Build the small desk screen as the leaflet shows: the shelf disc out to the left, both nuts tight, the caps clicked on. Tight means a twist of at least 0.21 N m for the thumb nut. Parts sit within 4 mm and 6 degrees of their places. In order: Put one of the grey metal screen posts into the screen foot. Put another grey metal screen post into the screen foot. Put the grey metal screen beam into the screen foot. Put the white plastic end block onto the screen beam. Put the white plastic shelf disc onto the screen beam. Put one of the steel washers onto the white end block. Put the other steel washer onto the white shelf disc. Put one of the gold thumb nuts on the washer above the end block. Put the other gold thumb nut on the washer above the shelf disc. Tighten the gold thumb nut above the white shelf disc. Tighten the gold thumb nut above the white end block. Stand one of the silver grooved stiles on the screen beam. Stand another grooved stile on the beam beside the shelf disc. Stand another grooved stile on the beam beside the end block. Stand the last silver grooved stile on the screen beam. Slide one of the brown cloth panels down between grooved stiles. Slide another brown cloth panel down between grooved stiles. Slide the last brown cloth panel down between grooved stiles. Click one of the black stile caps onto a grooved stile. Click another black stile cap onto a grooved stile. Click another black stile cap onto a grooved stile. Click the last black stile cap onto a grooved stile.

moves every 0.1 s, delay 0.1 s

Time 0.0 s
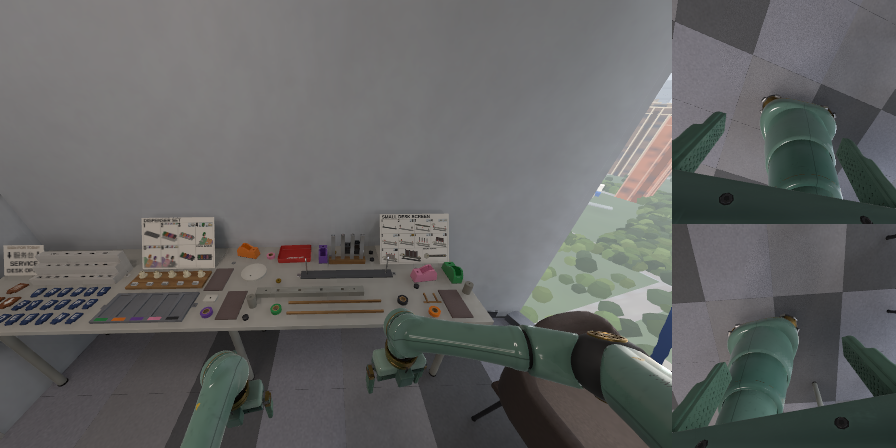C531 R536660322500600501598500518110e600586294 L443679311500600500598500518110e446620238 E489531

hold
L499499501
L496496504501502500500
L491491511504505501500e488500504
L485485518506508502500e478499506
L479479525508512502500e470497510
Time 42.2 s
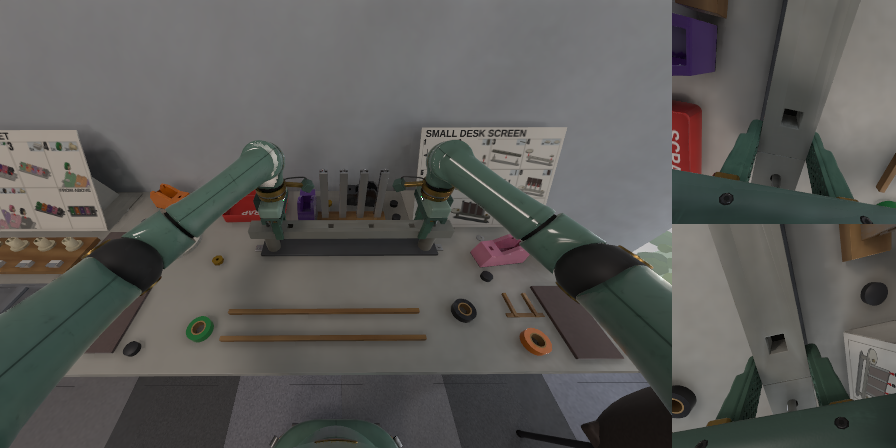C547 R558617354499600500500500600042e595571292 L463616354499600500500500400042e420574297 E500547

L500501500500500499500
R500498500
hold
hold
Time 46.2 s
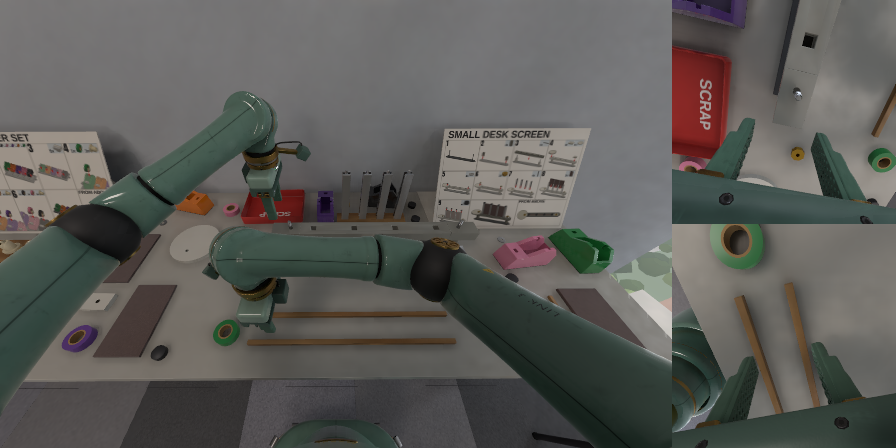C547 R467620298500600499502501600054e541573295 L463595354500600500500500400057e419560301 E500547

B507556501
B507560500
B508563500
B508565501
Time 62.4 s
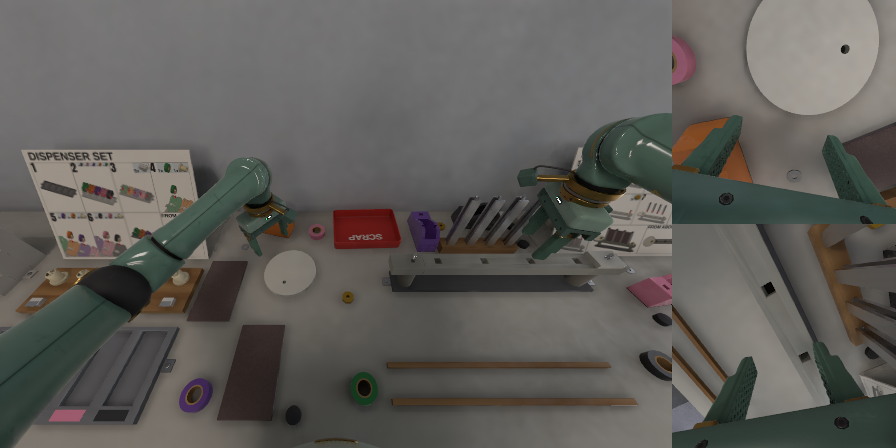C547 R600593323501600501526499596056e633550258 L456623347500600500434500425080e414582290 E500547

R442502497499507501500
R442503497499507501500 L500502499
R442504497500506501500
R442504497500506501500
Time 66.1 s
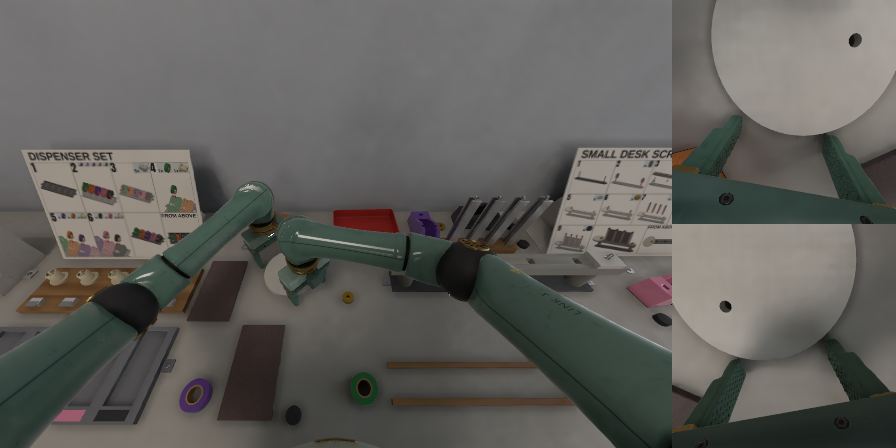C547 R483636319500600500571500571080e552576297 L456635346500600500430500429080e416588286 E500547

hold
R498499503 L503500497
R495499505 L505500495
R494499505 L505500494
R495499504 L504499495
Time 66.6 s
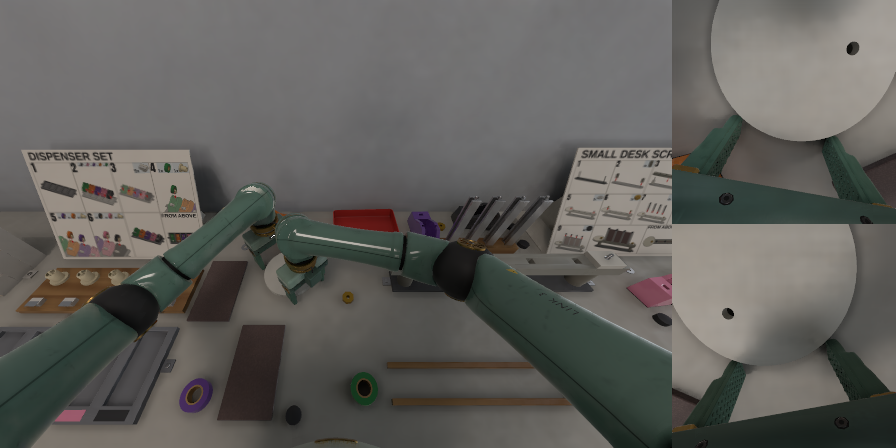C547 R481636320500600500571500571080e550576297 L457636345500600500430500429080e416589285 E500547

R497500504 L504499496
R496499505 L506500495e503505498
hold
hold
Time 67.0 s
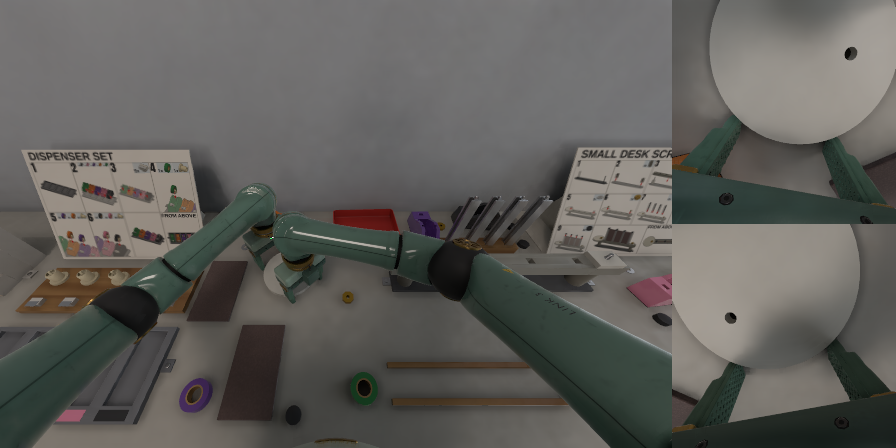C547 R481636321501600499570500571081e548576297 L457635345499600501430500429081e416589285 E500547

L507500494
hold
R497498504 L507499494
R498490504 L507491494
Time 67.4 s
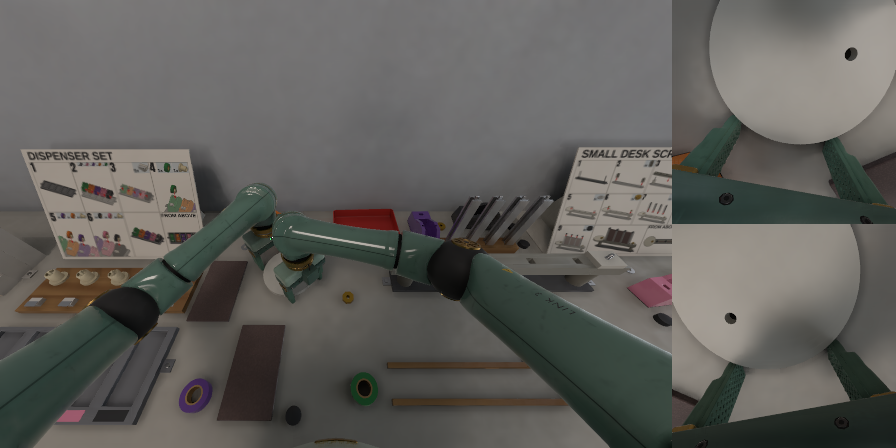C547 R480636321501600499570500571081e548575297 L457635344498600502430500428081e416589284 E500547

R500481505502499501500 L508483493498499498500
R503479506502495501500 L508481492498495498500
R506482507501491502500 L509485490498491498500
R507485507501489502500 L509488489498489497500
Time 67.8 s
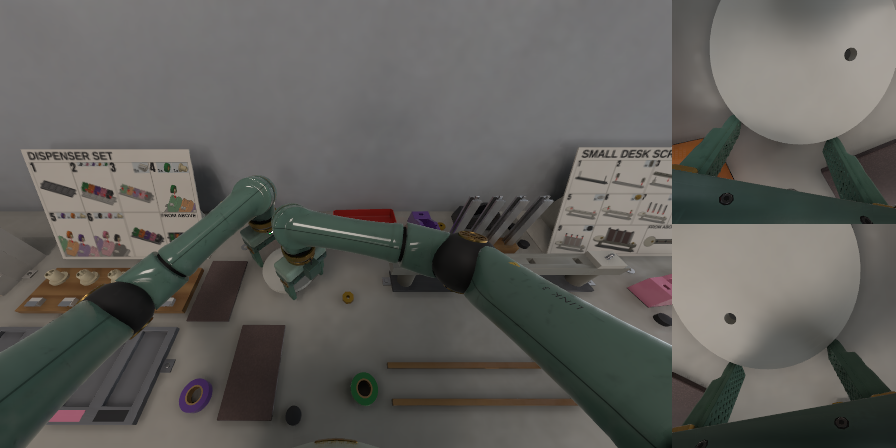C547 R482630321501600499566500575081e550573299 L457629343498600502434500425081e415587286 E500547

R507485507501489502500 L510488488498489497500
R508486506501489501500 L512489488498489497500
R510488506501488501500 L514490487499488497500
R510488505501488502500 L515490487499488497500
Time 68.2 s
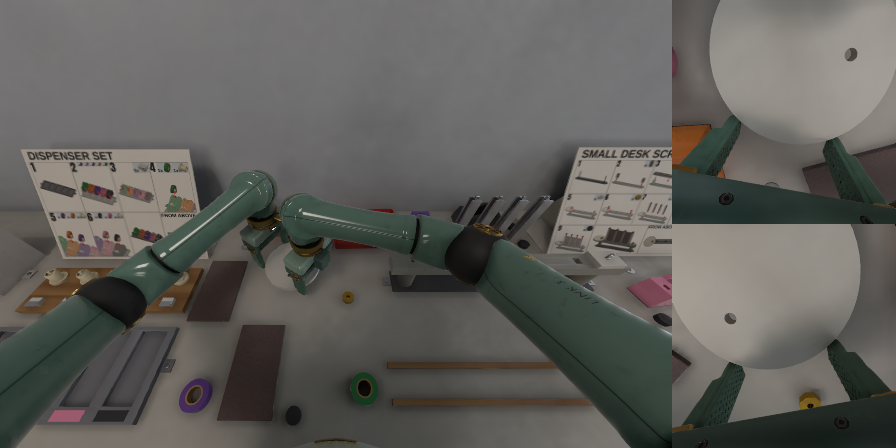C547 R487625323502600499552500585081e554570300 L459624341498600501448500414082e413585287 E500547

R510488505501489502500 L515490487499489497500
R509488505500489502500 L516490487499489497500
R509489504500488502500 L516491487498488497500
R509490504500488502500 L517491487499488497500
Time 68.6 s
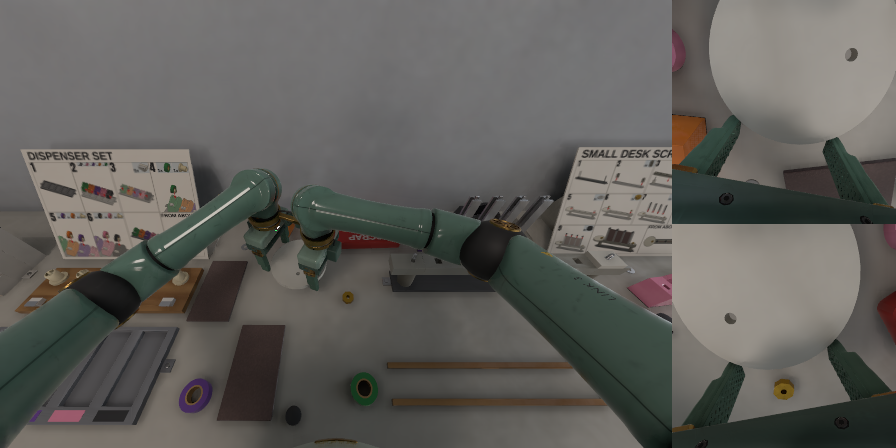C547 R492622325502600500538499592082e560569301 L461621337498600501462500407082e411582288 E500547

R509490504500488502500 L517491487499488497500
R509490503500489502500 L518491487499488497500
R508490503500489502500 L518491488499488497500
R508491503500488502500 L518491488499488497500
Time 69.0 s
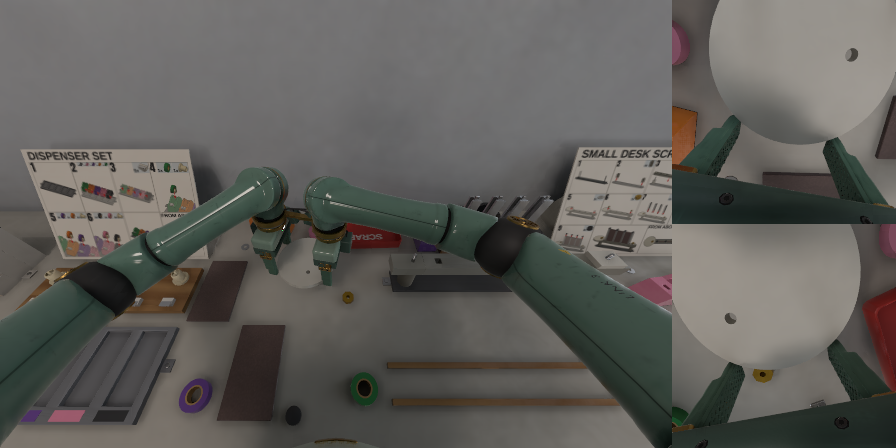C547 R498619326502600500521500598082e565568302 L465618333498600501479500402082e411579290 E500547

R507491502500488502500 L518491488500488497500e505497504
R507491502499488502500 L519491488500488497500
R507491501499488502500 L519491488500488497500
R506491501499488502500e508502498 L519491489500488497500
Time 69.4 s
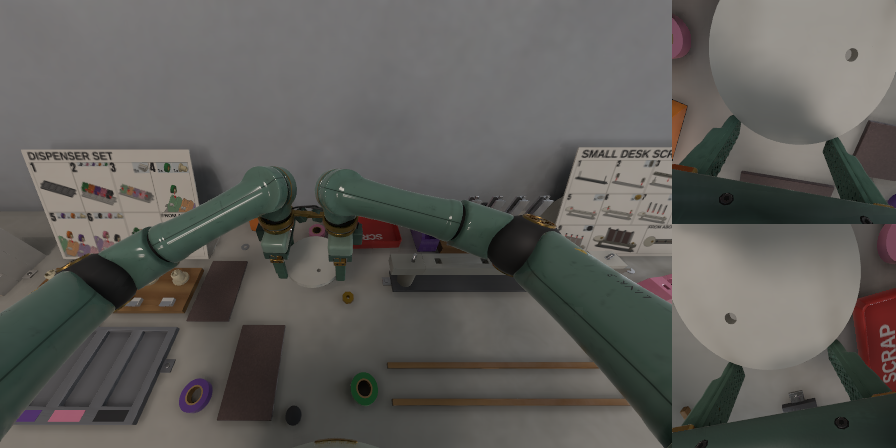C547 R504616328502600501501499600082e570567302 L471615329498600500499500400082e411577292 E500547

R506491501499488502500 L519491489500488498500
R506492500499488502500 L520491489500487498500
R506492500499488502500 L520491489501487497500
R505492500498488502500 L520492490501487497500
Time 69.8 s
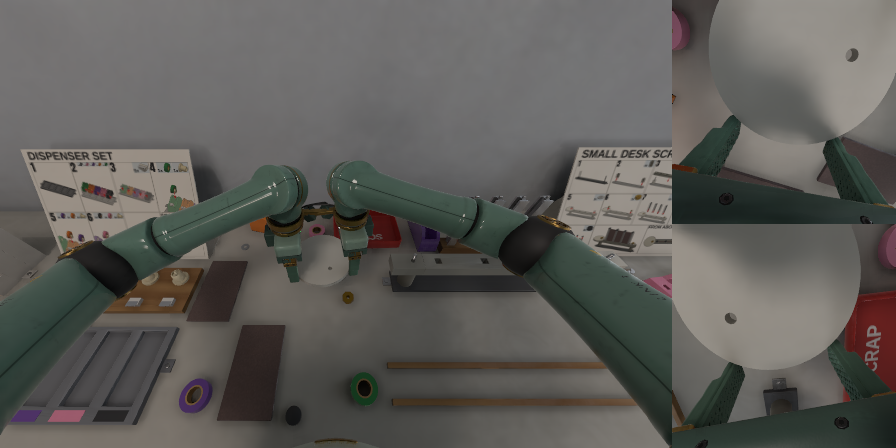C547 R509613330502600501486499599082e574566301 L476612325498600500514500401082e413573295 E500547

R505492500498488502500 L520492491501488498500
R504492499498488502500 L520492491501487498500
R504493498498487502500 L520491491501487498500
R504493498498487502500 L520491491501487498500
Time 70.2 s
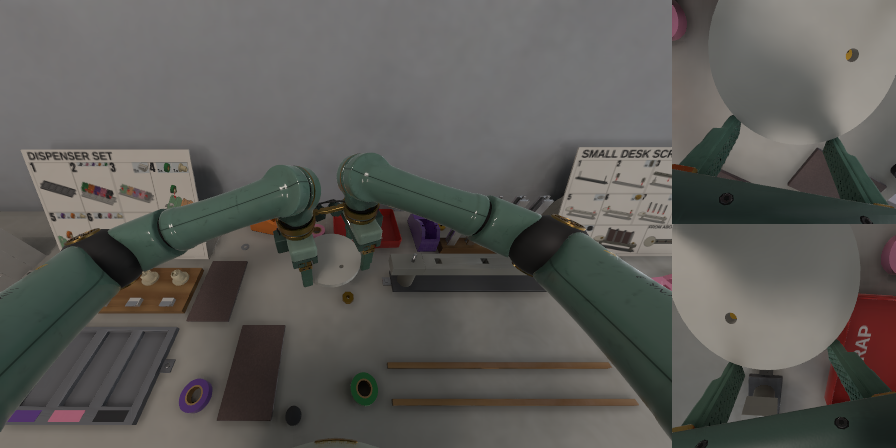C547 R514610331502600502467499594082e577566301 L482610320498600499533500406082e416569298 E500547

R504493498498488502500 L520492492501487498500e513496506
R504493498498488502500 L521492493502487498500
R503493497498487502500 L521492493502487498500
R503493496498487502500 L520491493502487498500
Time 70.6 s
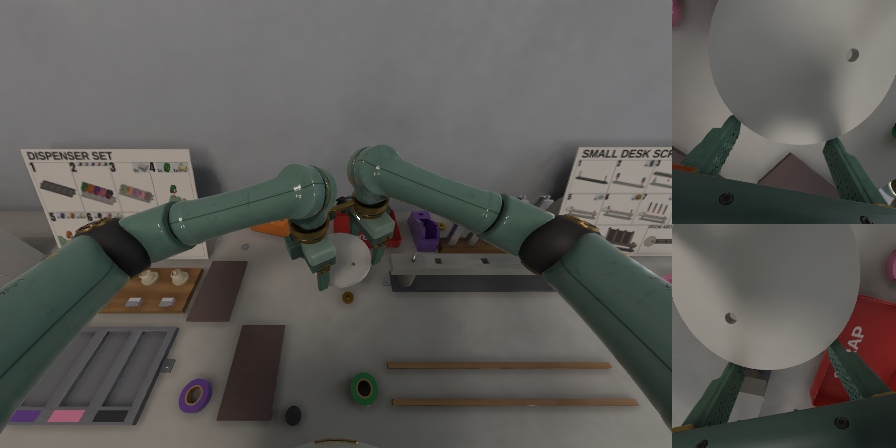C547 R518607333502600502451499587082e581565300 L489607316498600499550500413082e420566300 E500547

R503494496497487502500 L520492494502487498500
R503494496497488502500 L521492495502487499500
R503495496498487502500 L521492495502487499500
R503494495498487502500e503503498 L521492496502487499500
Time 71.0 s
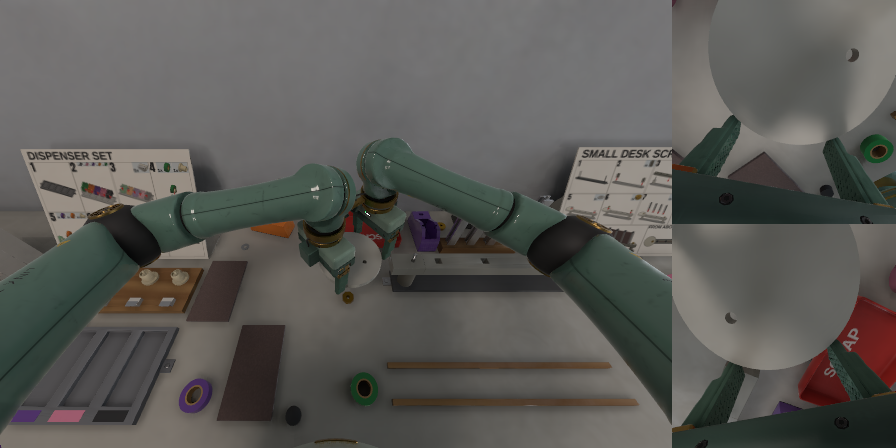C547 R522605334501600502436499577082e583565299 L496605312499600498564500423082e425562303 E500547

R503494495497487501500e502503498 L520493496502487499500
R502495494497487501500 L520493497502487499500
R503495494497487501500 L520493497503487499500
R503496494497487501500 L521493498503487499500
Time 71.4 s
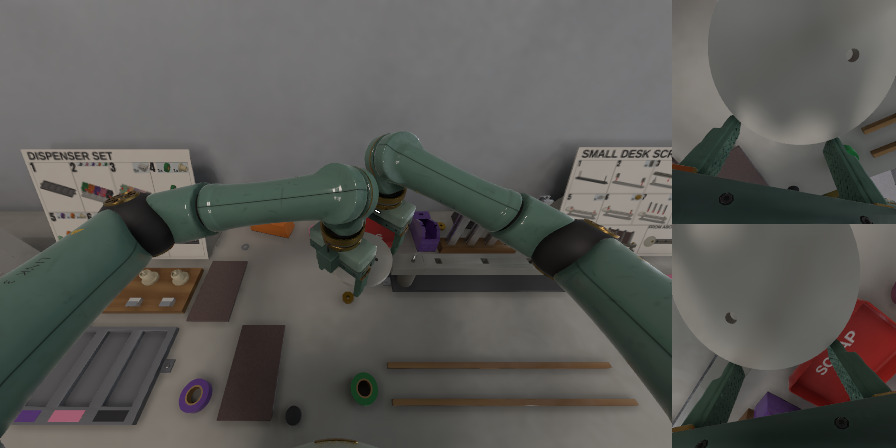C547 R525603334501600502424500565082e585565298 L503603309499600498577499436082e432558305 E500547

R503496494497487501500 L520493499503487499500e518494502
R502497493497488501500 L519494499503488499500
R502497493497489501500 L517495500503489500500
R501498493497492501500 L513496502503491500500
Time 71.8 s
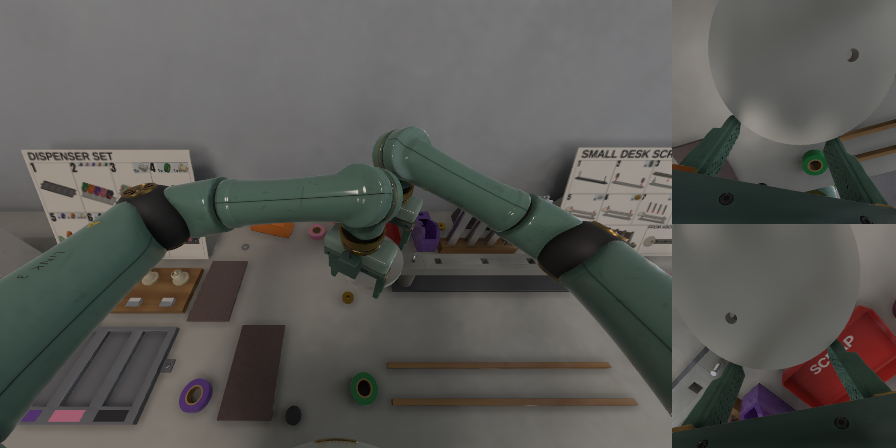C547 R528601334501600502414500551082e587565298 L511601306500600498586499449082e438556306 E500547

R499498493497494501500 L510496504503494500500
R498499493 L505497505503496500500
hold
hold
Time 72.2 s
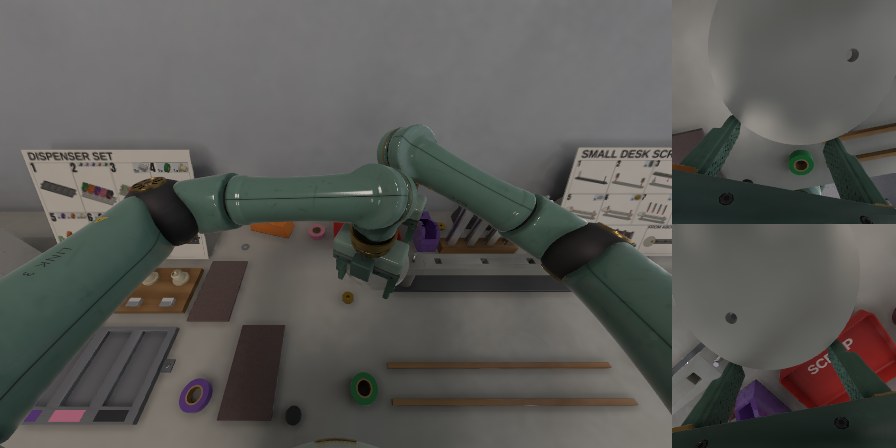C547 R529601334500600502411499545082e588566297 L514600305499600498589499455082e442553306 E500547

hold
R505501497498499500500 L510499510
R514502501 L519500514503498500500
R521504503497498501500 L526501516
R522504504 L528501517503498500500e527504496
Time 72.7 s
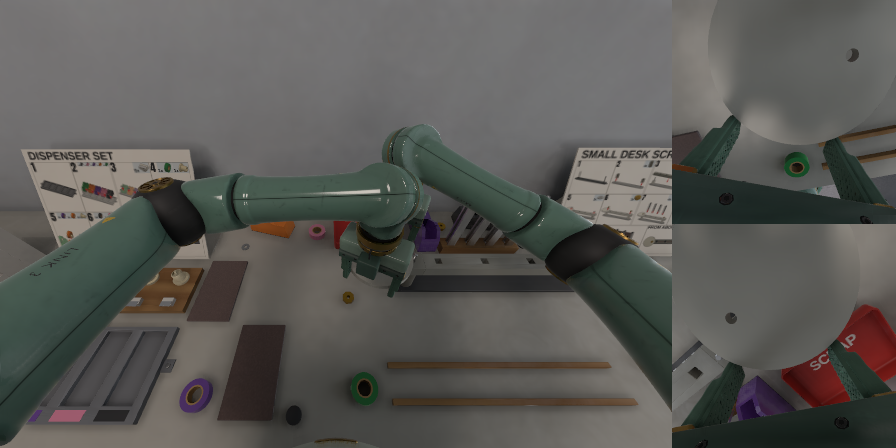C547 R531601335501600503411500545082e591566296 L516601306500600498589499455082e446554306 E500547

R521503503 L527501517
R518503502 L523501516503498499500
R511505500 L516503513
R504506497498498501500 L509505511
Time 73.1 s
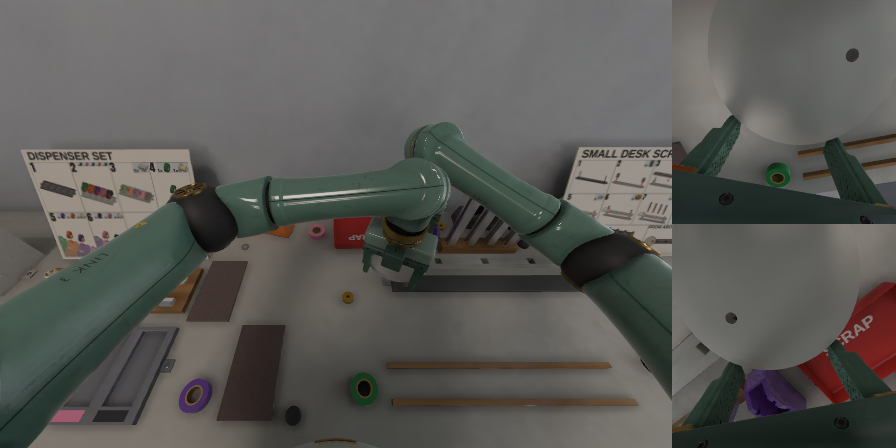C547 R542602340501600502410500544082e595567293 L528602310500600497590499456082e457555304 E500547

R499507495 L504505508
R496506494e498507498 L501504508
R496504493e497505499 L500502507
R496503493497499501500 L500501507
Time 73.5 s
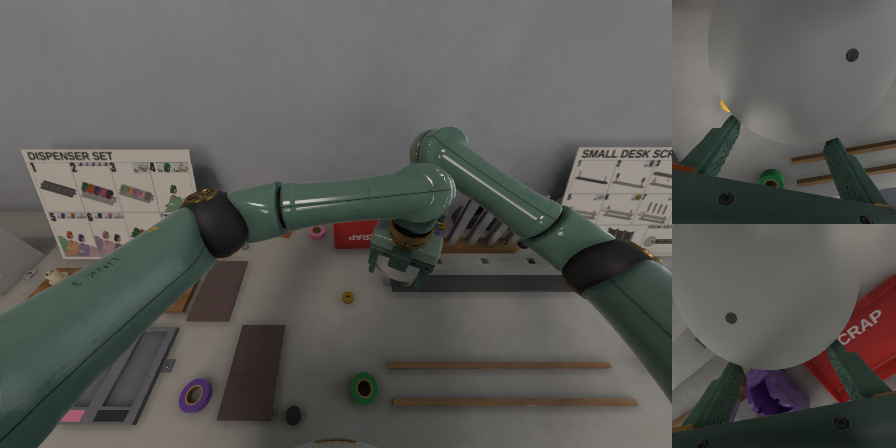C547 R545604341501600502410500543082e596569292 L530604311500600497590499457082e459556304 E500547

hold
hold
R495503495 L500500509
R495503496 L499500510
hold
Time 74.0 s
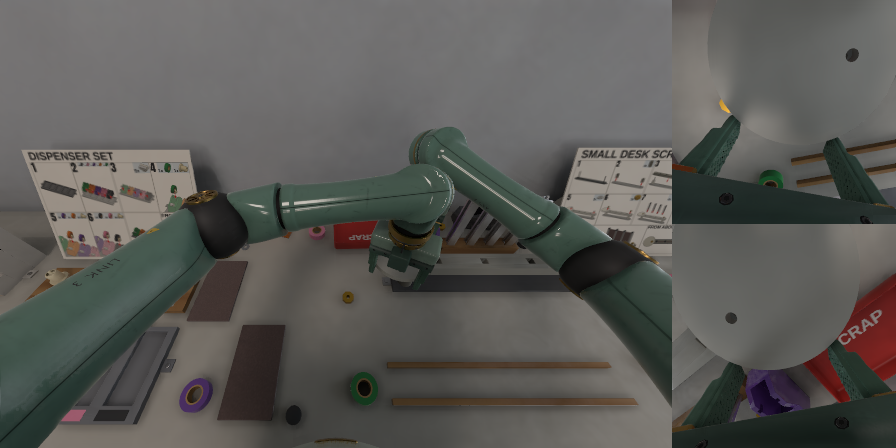C547 R545604341501600502410500543082e595569293 L530604311501600497590498456082e459557304 E500547

hold
L500500508
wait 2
R496502491 L500500505
R496502488 L501500503
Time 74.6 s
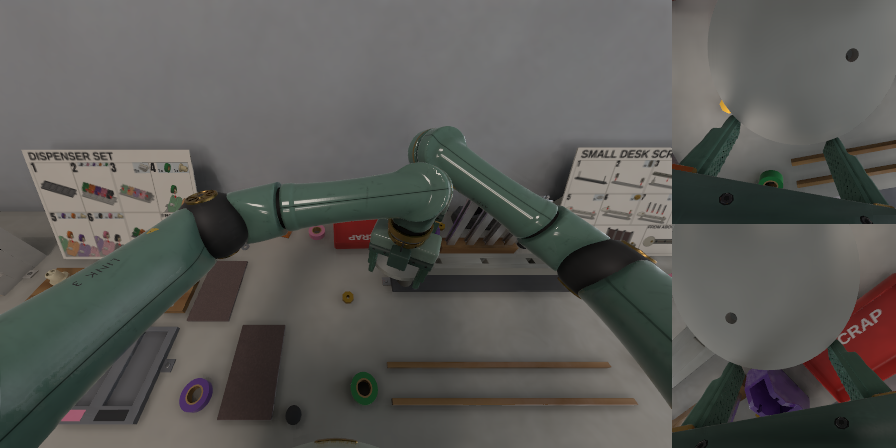C547 R545604341501600502410500543082e595569293 L530604312501600497590498457082e459557304 E500547

L501499503
hold
hold
hold
L499499508
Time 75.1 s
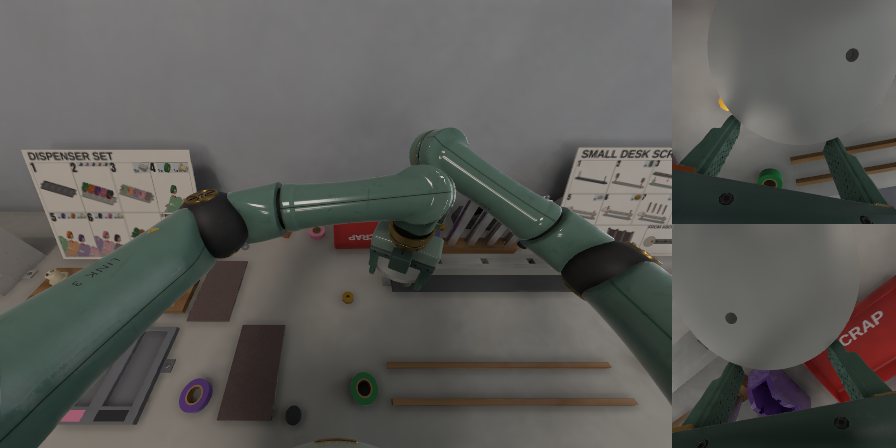C547 R545604340501600502410500543082e596569292 L531604310500600497590498457082e459556303 E500547

R494502494 L498499508
R493502495 L498499509
R493502496 L498500510
hold
hold
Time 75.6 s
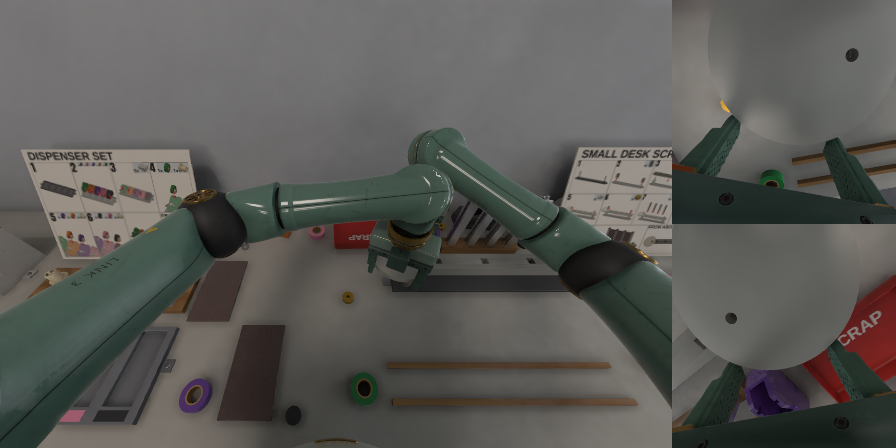C547 R544604341501600502410500543082e595569292 L530604311500600497590498457082e458556303 E500547

R495502494
R495503493 L500501507
hold
hold
hold
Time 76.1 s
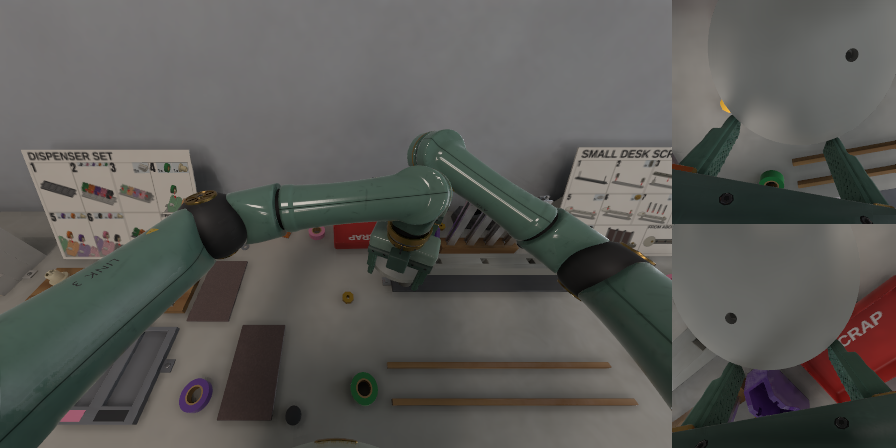C547 R544605341501600502410500543082e595570292 L530605311500600497590499457082e458557303 E500547

R496505493 L500503508
R497509493 L501507508
R496509493 L500507507
R495507493 L499505507
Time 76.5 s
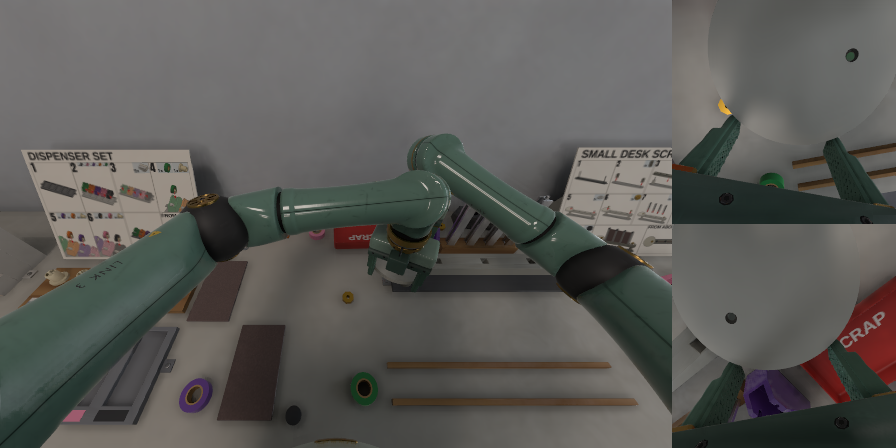C547 R545607341501600502410500543082e595571292 L530607311500600497590499456082e459558303 E500547

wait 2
L500499507
hold
R495501493
R495503493 L500501507
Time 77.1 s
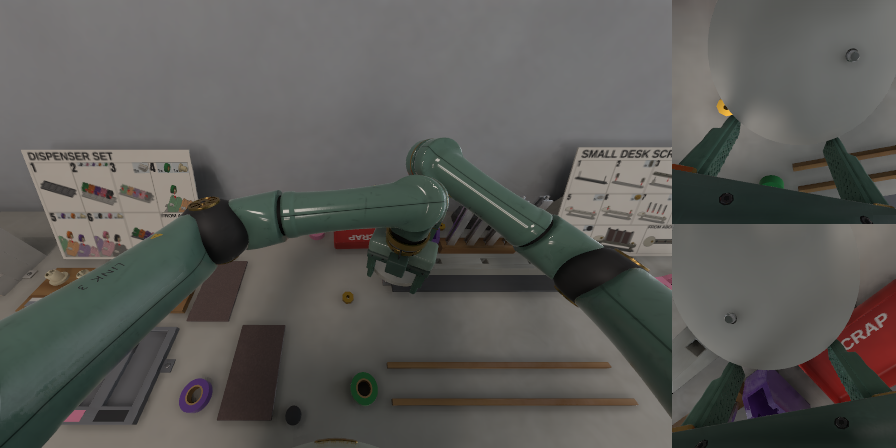C547 R544608341501600502410500543082e594572291 L530608311500600497590499456082e458559303 E500547

R495506493 L500503507
R495507493 L500504507
R495506493 L500504507
R496504493
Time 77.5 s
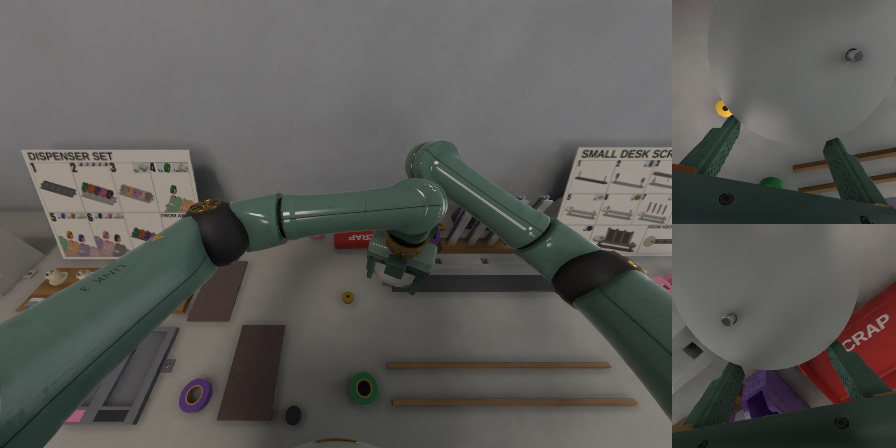C547 R544610341501600502410500543082e594573291 L530610311500600497590499457082e458560303 E500547

hold
L500499508
hold
R495501494498500501505 L499499507503499500505
R496501495 L499499505
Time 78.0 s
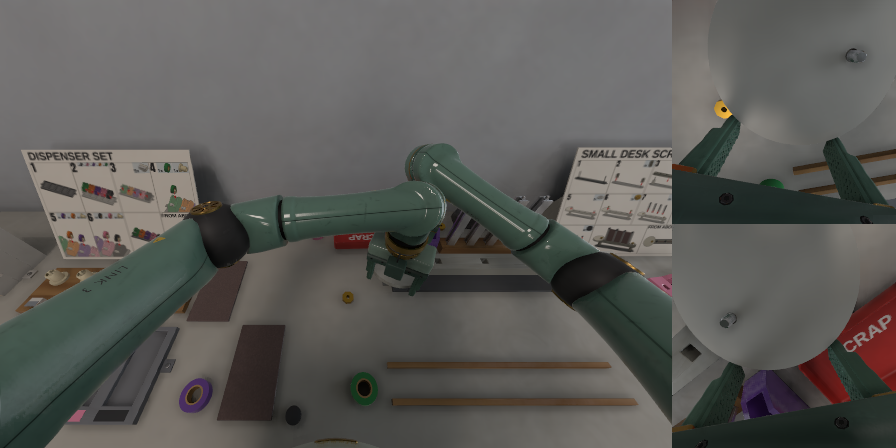C547 R544611341501600502410500543082e594574290 L530611311500600497590499456082e458561302 E500547

R499500498 L498499500
R500500501498500501500 L497499497
R501500502 L497499495
R502499502 Le499503499
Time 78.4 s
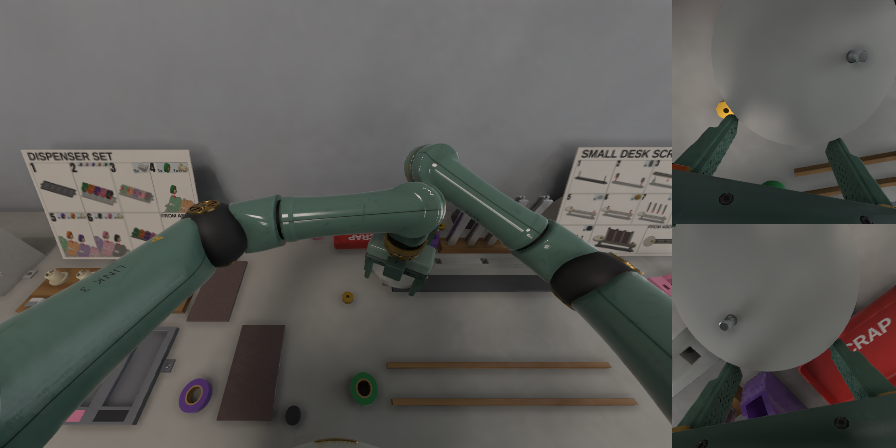C547 R544611340500600501410500543087e594574291 L529611311500600499590500457087e457560303 E500547

hold
L500500499
hold
R499497500 L499498500
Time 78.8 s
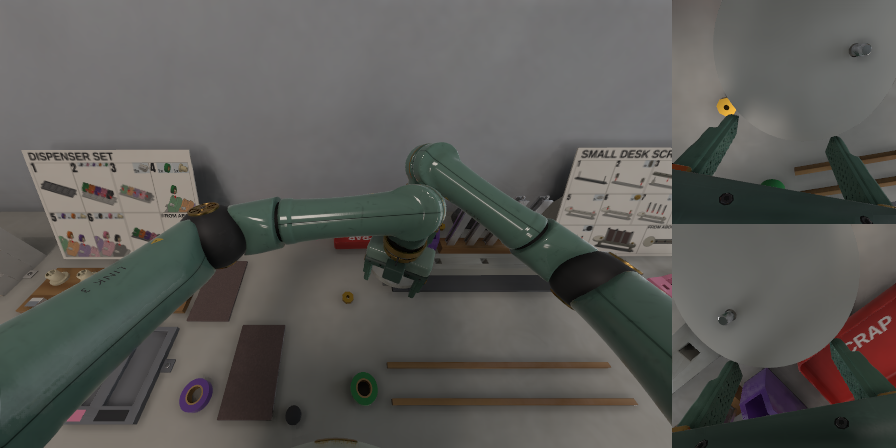C547 R544611341500600500410500543087e594574291 L529611310500600500590500457087e457561302 E500547

R500483500 L500486500
R500467500500500500460 L500474500500500500460
R500453499500500500460 L500470499500500500460
R500447499499500500460 L500475499500500500464
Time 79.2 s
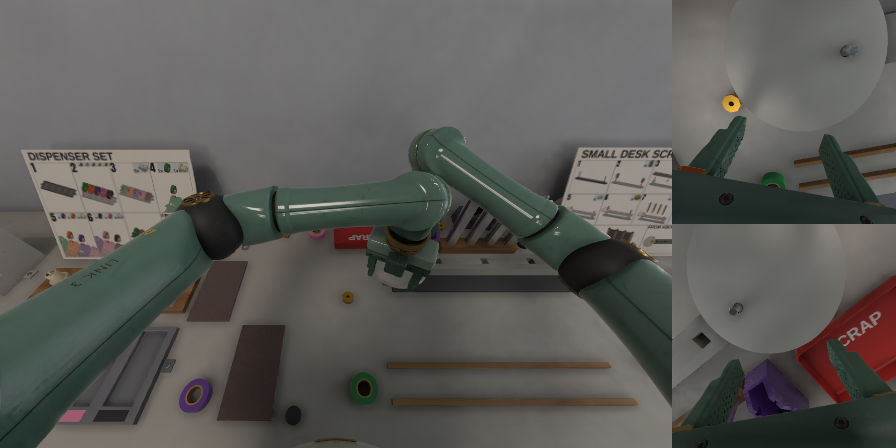C547 R544602341500600500410500543067e595569293 L529604310500600500590500457058e457558304 E500547

R500453499499500500485 L500485500
R500464500 L500494500
R500480499
hold
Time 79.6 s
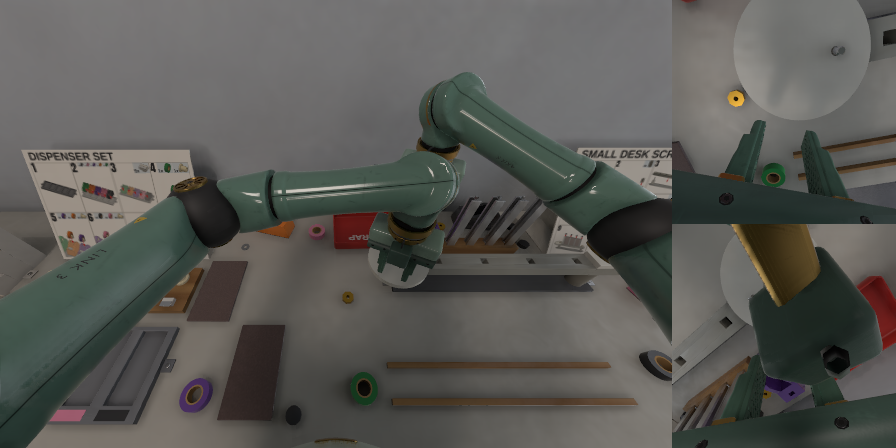C547 R544585341500600500410500543036e597554297 L529599310500600500590500457037e457552305 E500547

hold
hold
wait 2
R499496500e503488500 L500497499e499488501
R499489499501500500500e506470497 L500490499e499463501
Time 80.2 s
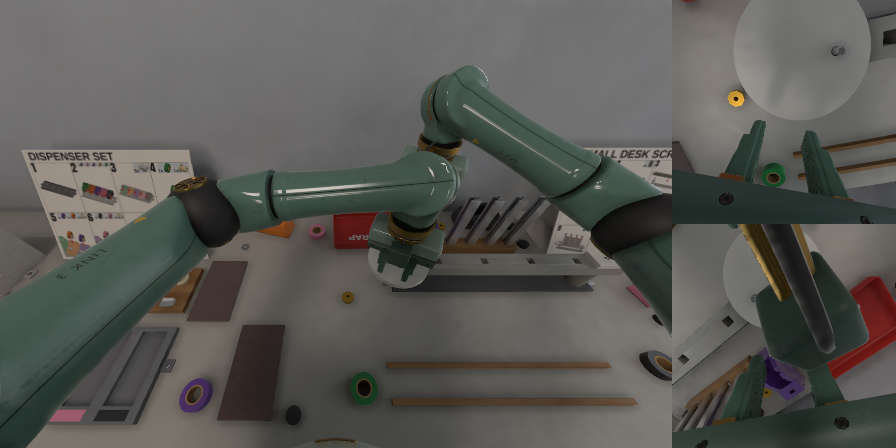C547 R544584341500600500410500543036e597552297 L529599310500600500590500457037e457552305 E500547

R500479499e506458495 L499480499501500500500e499444498
R501475498e503457494 L499475499e500441495
R500477499e500463495 L499477499e502450493
R500483500e499470495 L500483501e503462493
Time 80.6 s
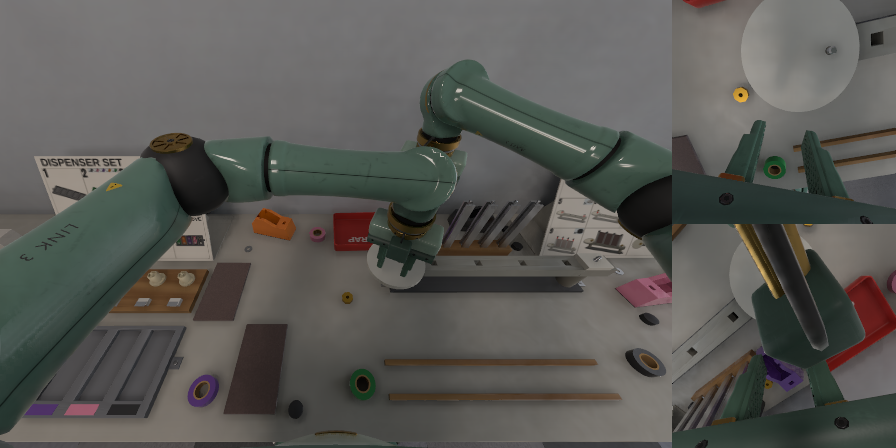C547 R544583344500600501410500543036e599544298 L529598313500600501590501457037e457540307 E500547

R500492501e499482497 L500491501499500500500e503476495
Re500493499 Le502489498
R500501500
R500499500500500500500
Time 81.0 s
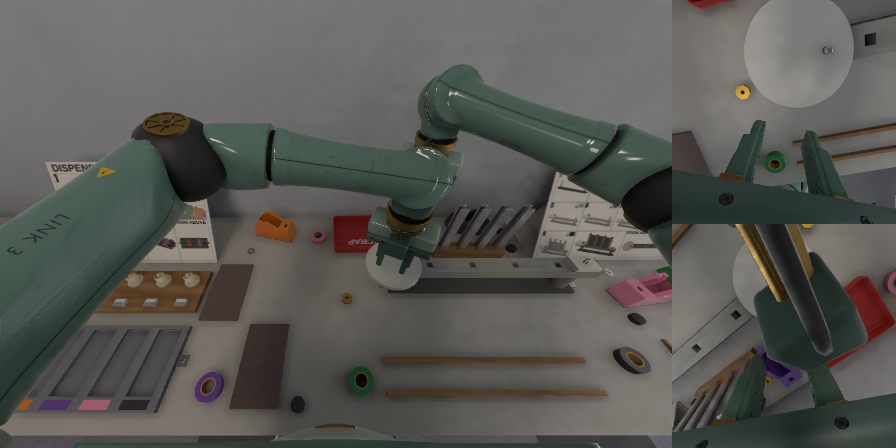C547 R544585346500600500410500543036e598540299 L529599314500600500590500457037e458533307 E500547

hold
hold
B502495500
B505483500
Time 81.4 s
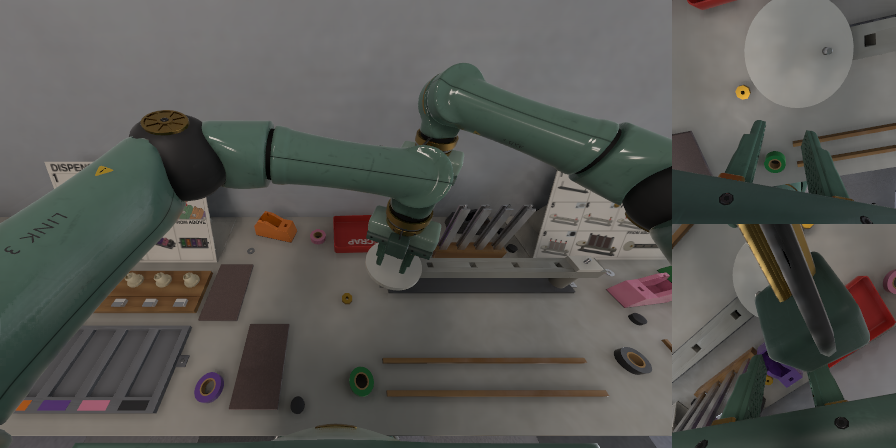C547 R544584345500600500410500543036e599540299 L529599314500600500590500457037e458533307 E500547

B510470500
B514458501
B517449501
B519442501
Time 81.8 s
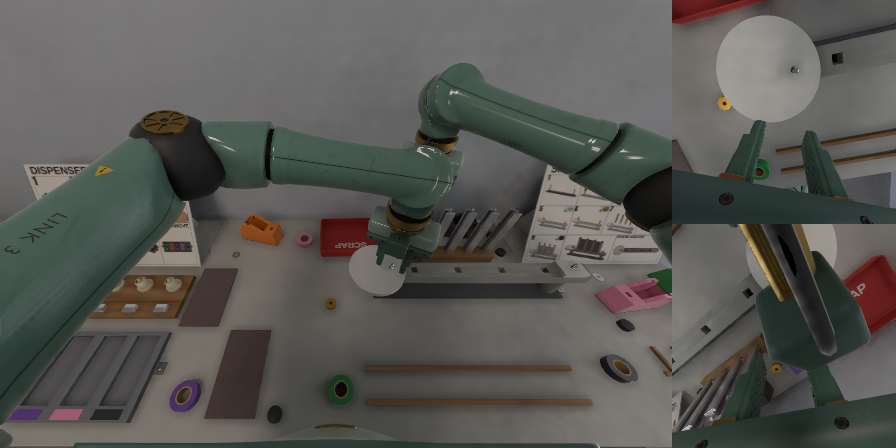C547 R544584345500600500410500543036e596540298 L529599314500600500590500457037e455533306 E500547

B520440500
B520441500
B518445501
B515453501
